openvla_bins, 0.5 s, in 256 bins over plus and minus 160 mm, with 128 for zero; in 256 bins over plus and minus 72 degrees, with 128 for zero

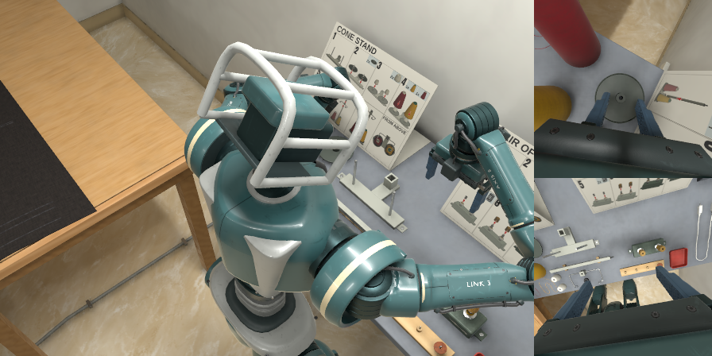R 402 25 1121, 6 62 78, 61 60 -52, 110. L 145 -210 1690, -31 36 88, 59 -66 47, 45. Base. Camera 1271, -6 -62 -78

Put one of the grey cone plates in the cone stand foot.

128 128 128 128 128 128 255 125 144 155 128 128 128 105 128 128 128
